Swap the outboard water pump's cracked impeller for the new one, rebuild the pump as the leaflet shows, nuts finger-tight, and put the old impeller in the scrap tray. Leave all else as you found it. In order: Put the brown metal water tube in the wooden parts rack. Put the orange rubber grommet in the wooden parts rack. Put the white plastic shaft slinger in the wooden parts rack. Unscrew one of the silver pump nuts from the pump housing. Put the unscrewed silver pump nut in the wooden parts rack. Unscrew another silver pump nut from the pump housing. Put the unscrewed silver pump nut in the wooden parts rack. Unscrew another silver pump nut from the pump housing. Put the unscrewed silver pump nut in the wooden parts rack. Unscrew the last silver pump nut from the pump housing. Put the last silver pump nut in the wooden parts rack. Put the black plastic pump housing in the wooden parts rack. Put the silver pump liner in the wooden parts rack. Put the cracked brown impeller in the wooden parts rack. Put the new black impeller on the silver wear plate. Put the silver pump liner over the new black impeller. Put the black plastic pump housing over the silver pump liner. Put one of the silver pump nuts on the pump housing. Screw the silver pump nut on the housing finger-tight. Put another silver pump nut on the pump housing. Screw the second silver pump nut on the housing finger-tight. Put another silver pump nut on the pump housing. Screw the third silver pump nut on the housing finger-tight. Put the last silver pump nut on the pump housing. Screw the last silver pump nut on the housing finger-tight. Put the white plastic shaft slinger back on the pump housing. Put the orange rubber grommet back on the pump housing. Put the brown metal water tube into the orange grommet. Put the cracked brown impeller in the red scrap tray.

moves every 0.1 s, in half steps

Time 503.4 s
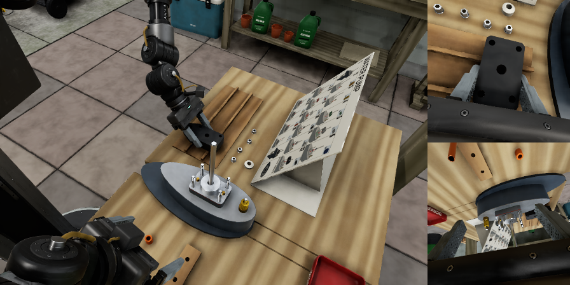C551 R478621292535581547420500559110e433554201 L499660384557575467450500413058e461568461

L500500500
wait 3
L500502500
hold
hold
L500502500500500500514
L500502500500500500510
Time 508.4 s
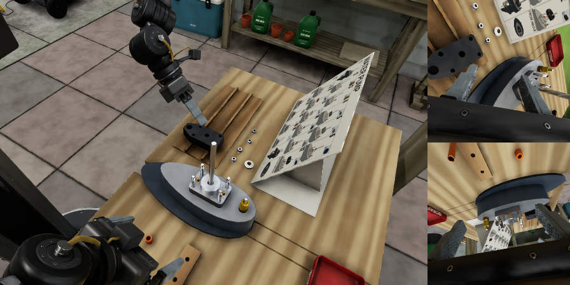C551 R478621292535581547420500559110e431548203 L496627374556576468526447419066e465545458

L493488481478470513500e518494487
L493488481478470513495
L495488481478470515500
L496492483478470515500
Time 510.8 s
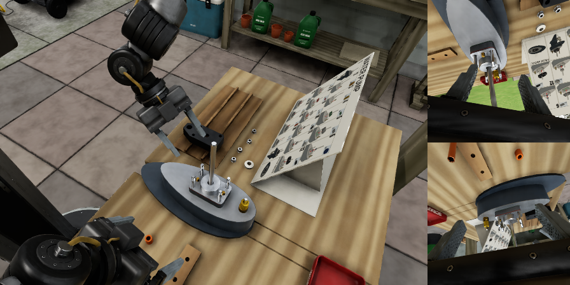C551 R478621292535581547420500559110e431548203 L491623348555578469575472560061e495537415

L499500480480468513500e522484424
L501502480480468513500e516488436
L503504478478468513500
L505508481478468513500
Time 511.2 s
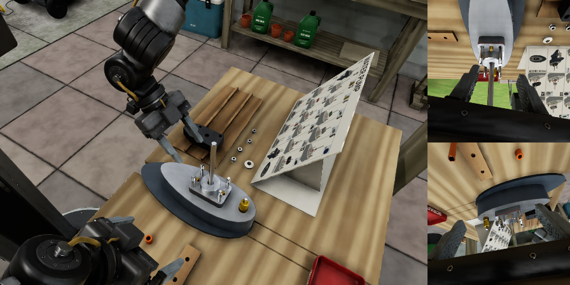C551 R478621292535581547420500559110e431548203 L491623344554578469561489579059e498535403

L509508479480470511500e503514478
L521516467487480508503e493544509
L535526457495492503497
L540526464
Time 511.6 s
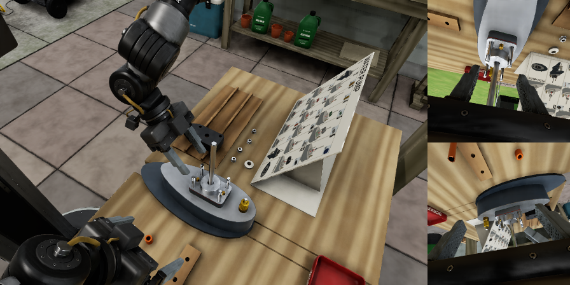C551 R478621292535581547420500559110e431548203 L495627338554578470549500587061e498541402

L536522473
L522512487
hold
L500498500498500500504
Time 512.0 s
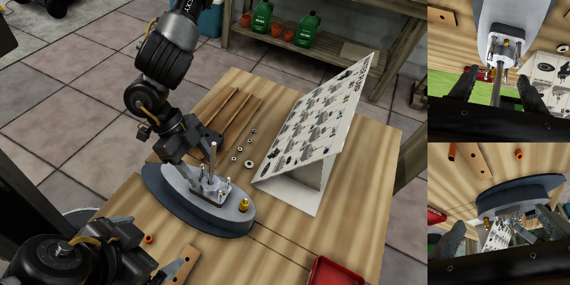C551 R478621292535581547420500559110e431548203 L500630334554578470549500587060e497543404

hold
hold
hold
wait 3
L498500500
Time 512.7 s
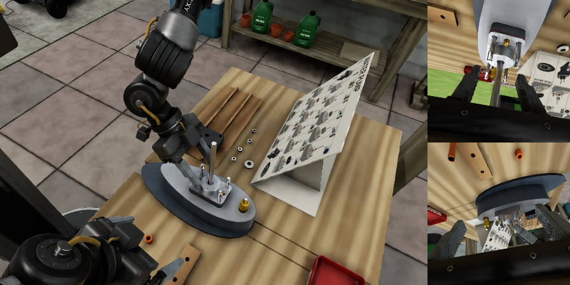C551 R478621292535581547420500559110e431548203 L500630334554578469549500587056e497544404

L498502500
hold
hold
hold
L506512499
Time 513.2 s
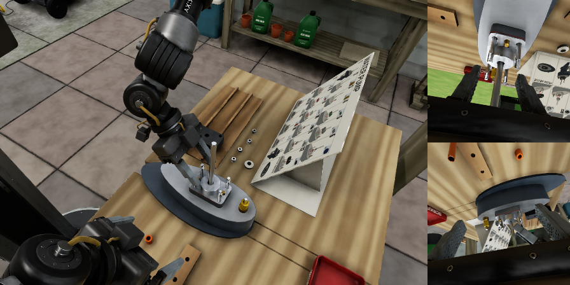C551 R478621292535581547420500559110e431548203 L500630334554578469549500587056e497544404

L515524496
L517530495
L515526492
L509520493
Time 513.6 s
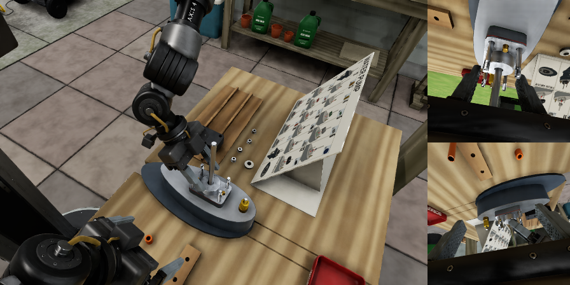C551 R478621292535581547420500559110e431548203 L503635333554578470549500587056e495548406

L505512495500502500503
L505508497
L507508497
L506510499
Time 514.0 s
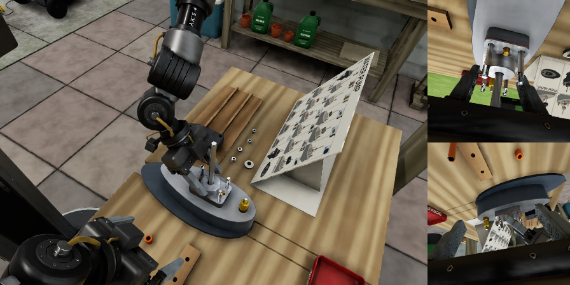C551 R478621292535581547420500559110e431548203 L504637332554578469549500587059e495549406

L504508499500500500495
hold
hold
hold
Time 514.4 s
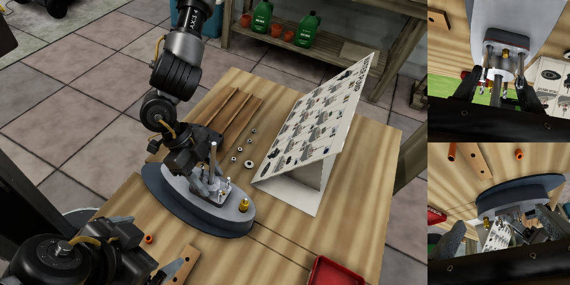C551 R478621292535581547420500559110e431548203 L505639332554578469549500587054e495550406

L500500500
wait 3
L500502498
L500504498500500500460
L500504498500500500460
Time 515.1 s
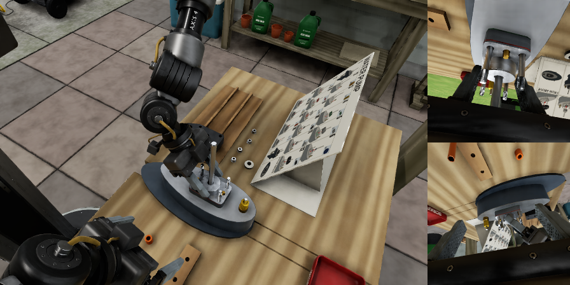C551 R478621292535581547420500559110e431548203 L505639332554578469549500587054e495550406

L500502500500500500460
L500500500500500500460
L500500500500500500490
L500500500500500500490
L500500500500500500490
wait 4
L498498500
L498496500
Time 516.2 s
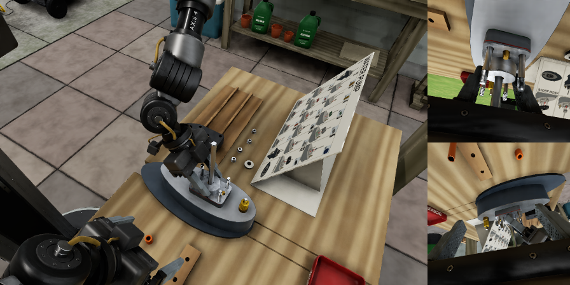C551 R478621292535581547420500559110e431548203 L505639332554578469549500587047e495550406

L500494500
L502494500
L500496498
L498496498
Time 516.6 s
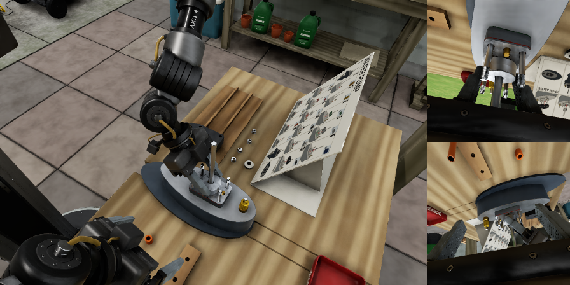C551 R478621292535581547420500559110e431548203 L505638332554578469549500587047e495550406

hold
L500498500
R500500500
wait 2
L500492500
L500486500
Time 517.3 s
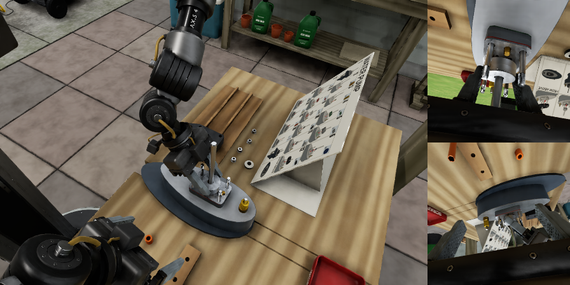C551 R478621292535581547420500559110e431548203 L505638332554578469549500587047e495549406

L500484500
L500486500
L500486502
L500484502
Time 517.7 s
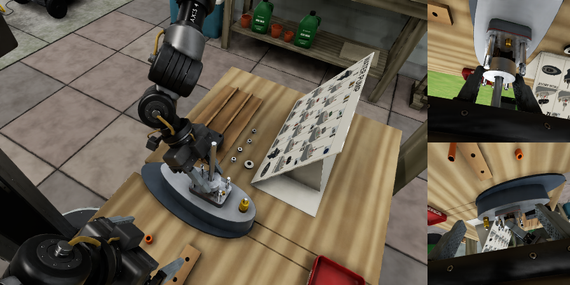C551 R478621292535581547420500559110e431548203 L505635332554578469549500587047e495548406

L500482500
L500482500
L498488500
hold
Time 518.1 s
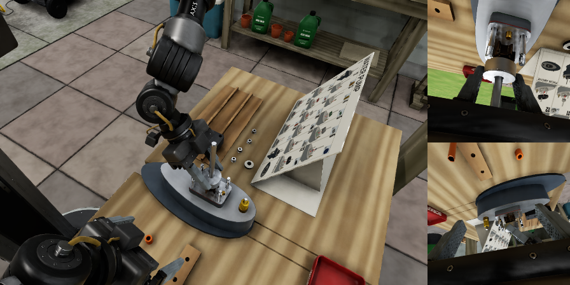C551 R478621292535581547420500559110e431548203 L505631332554578469549500587047e496546406

hold
hold
L500482500e505482493
L500464500500502500500
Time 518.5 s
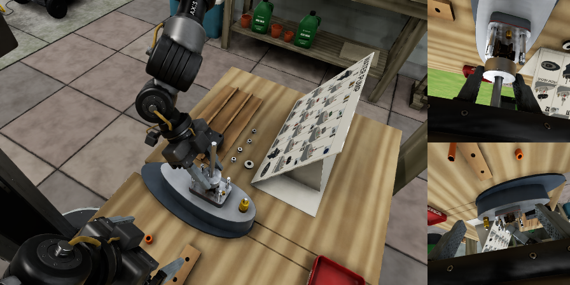C551 R478621292535581547420500559110e431548203 L505630332554578469549500587047e496545405

L500452500500506500500
L500454500500510500500
L500454498500512500500
L502454498500514500500e501460518
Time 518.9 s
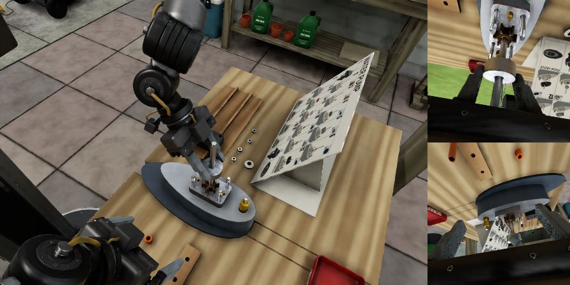C551 R478621292535581547420500559110e431548203 L505621332552578466555500584047e497538408

L498456498500514500500
L498456498500514500500
L498456498500512500500
L500454498500512500500
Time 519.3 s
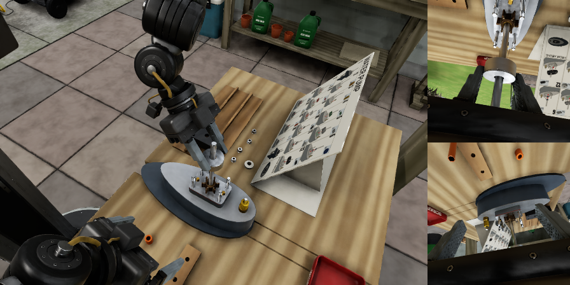C551 R478621292535581547420500559110e431548203 L505612331549578461562500578047e497530412

L500454498500512500500
L500456498500512500500
L498472498500510500500
hold
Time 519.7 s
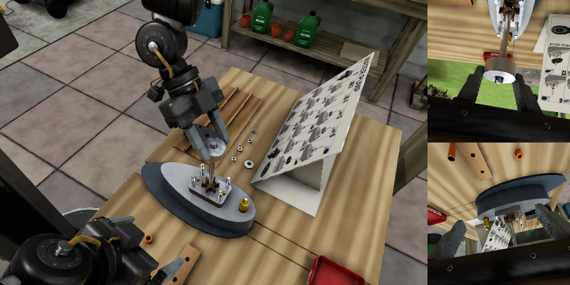C551 R478621292535581547420500559110e431548203 L505604331545578458568500573047e496525415

hold
hold
hold
L498482498500502500500
L498464498500504500500
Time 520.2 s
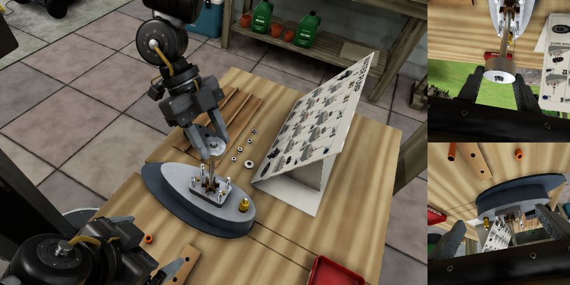C551 R478621292535581547420500559110e431548203 L505603331545578457569500572047e496524416

L498454498e498456500
L498460502
L498476502
L499490504
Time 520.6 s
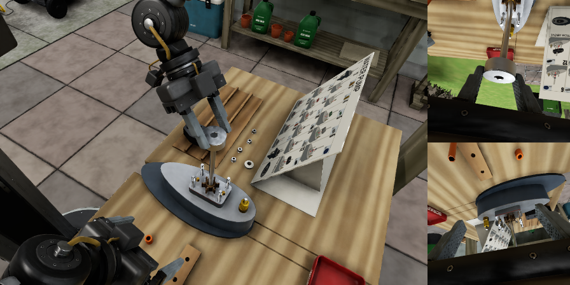C551 R478621292535581547420500559110e431548203 L504595331545578456570500571047e495517416

L505498517
L511500536
L516502555
L522504568
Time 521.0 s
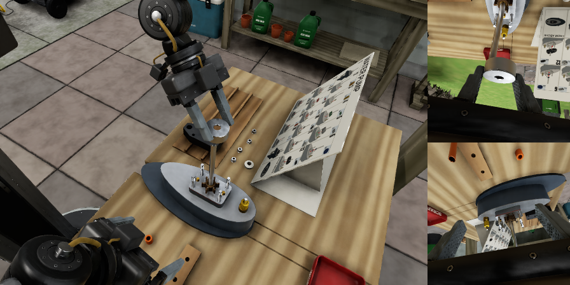C551 R478621292535581548420500559110e431548203 L506595337544578457570500571047e492518424

L527512577
L531522578e444526590
L533534572500498500500
L534546568500494500500
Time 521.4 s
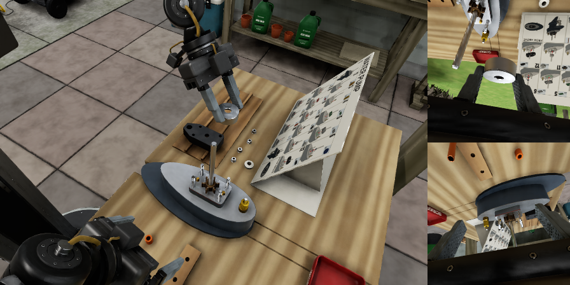C551 R478621292535581547420500559110e431548203 L512599352544578457570500572047e482524442

L535552564500492500500
L535554564500490500500
L537550564500488500500
L537548562500488500500
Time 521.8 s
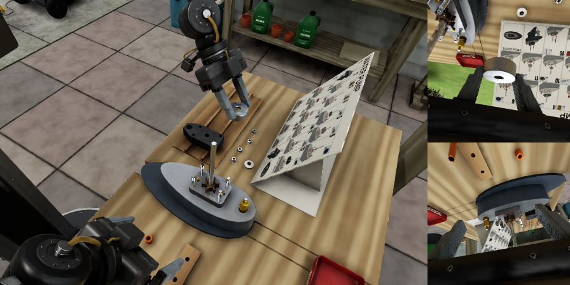C551 R478621292535581547420500559110e431548203 L520610365547579460565500576047e475530451

L537548562500490500500e479514519
L535552562500490500500
L533550560500488500500
L531550561500488500500
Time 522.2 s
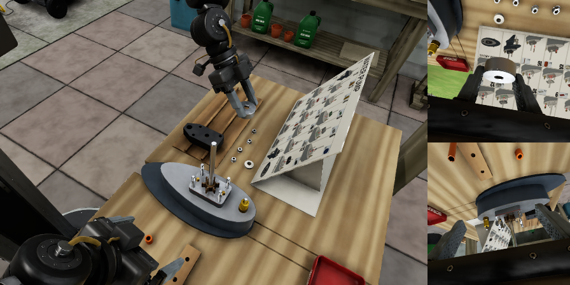C551 R478621292535581547420500559110e431548203 L527620378550579463559500581047e471534454

L533548562500488498500
L533546564500490498500
L537548562500490498500
L539550563500490500500
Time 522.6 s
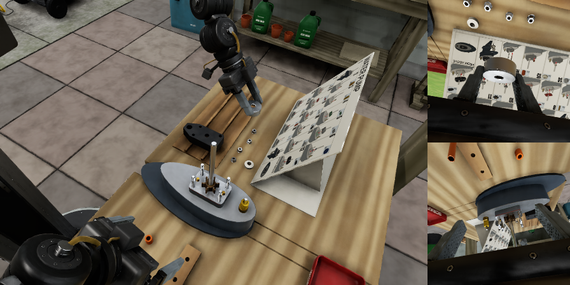C551 R478621292535581547420500559110e431548203 L535630390553578467553500585047e469538455

L542552557500492500500e510518487
L544550555500494500500
L547550550
L545550547
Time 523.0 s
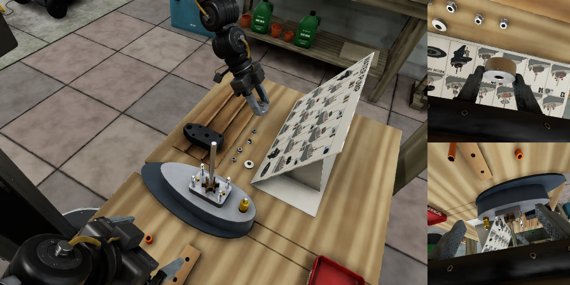C551 R478621292535581547420500559110e431548203 L544641402554579469549500587047e472542452

L543552547
L539556547
L531562537
L521562523
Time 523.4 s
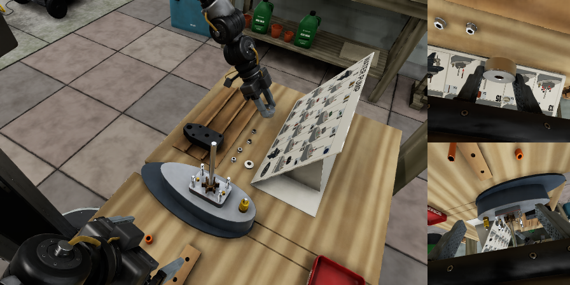C551 R478621292535581547420500559110e431548203 L552653410554578469549500587047e475551446

L510556514e511544465
L503544507
L498526502
hold
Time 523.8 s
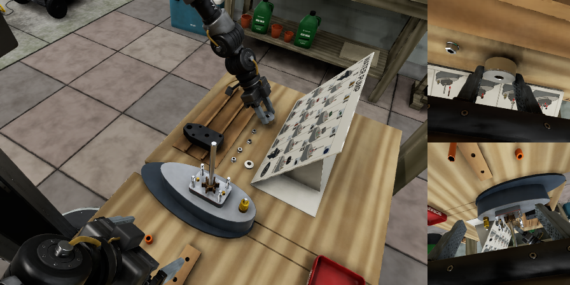C551 R478621292535581547420500559110e431548203 L554662412554578469549500587047e476558440

hold
hold
hold
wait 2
L502498500
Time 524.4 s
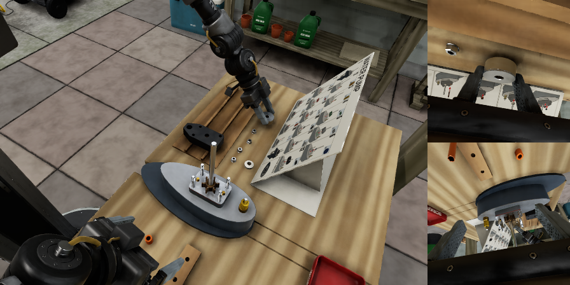C551 R478621292535581547420500559110e431548203 L553662412554578469549500587047e476558440

hold
hold
hold
L500504500
L500508500
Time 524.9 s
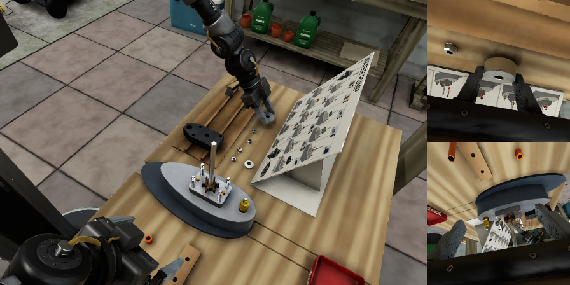C551 R478621292535581547420500559110e431548203 L554663412554578469549500587047e476559440

L500508500
L502504500
L500504500
hold
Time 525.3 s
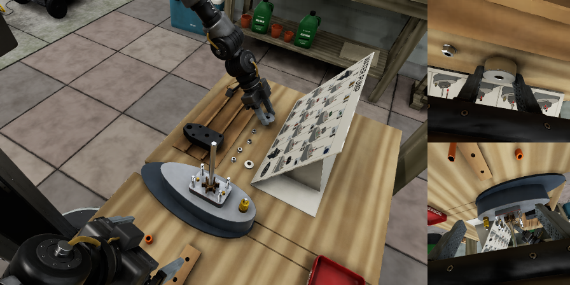C551 R478621292535581547420500559110e431548203 L554663412554578469549500587047e476560439

hold
hold
L500502500500500500514
L500502500500500500509
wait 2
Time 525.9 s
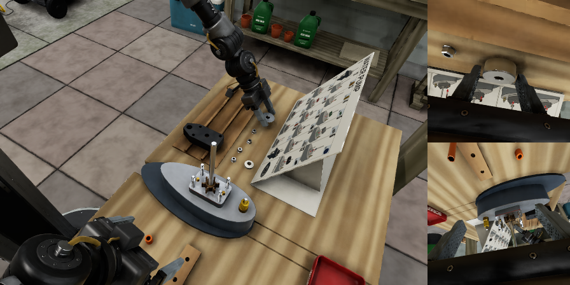C551 R478621292535581547420500559110e431548203 L554664412554578470549500587056e476560439

hold
hold
L494482501
L490464500
L484448502
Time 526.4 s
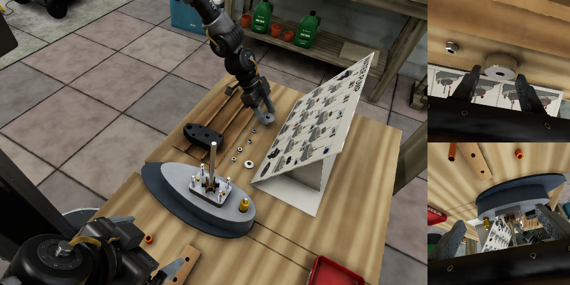C551 R478621292535581547420500559110e431548203 L553660413554578470549500587056e476557442

L473442492
L463442474e486448540
L456448455
L452456446
